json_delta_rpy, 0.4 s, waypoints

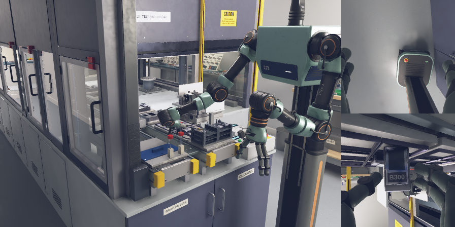R 383 -507 209, -62 -61 -50, 70 -71 0, 47, tips 0 -33 146, 12 31 147, -12 32 147. L 428 231 310, 13 1 -99, 2 -100 0, 126, tips 0 75 145, 12 -74 147, -12 -74 147. Base. Camera 1089 1023 798, -38 -88 -29, -92 39 0

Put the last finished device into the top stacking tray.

{"right": {"position": {"x": -0.6, "y": -0.2, "z": 1.7}, "rotation": {"roll": -0.1, "pitch": -0.4, "yaw": 0.0}, "grip": 0.22, "thumb": {"thumb_x": 0.0, "thumb_y": 12.7, "thumb_z": -2.5}, "index": {"index_x": 0.0, "index_y": -10.3, "index_z": -1.5}, "middle": {"middle_x": 0.0, "middle_y": -10.9, "middle_z": -1.5}}, "left": {"position": {"x": 0.1, "y": 0.1, "z": -0.1}}, "base": {"forward": -0.1, "left": 0.0, "turn_left": 0.0}}
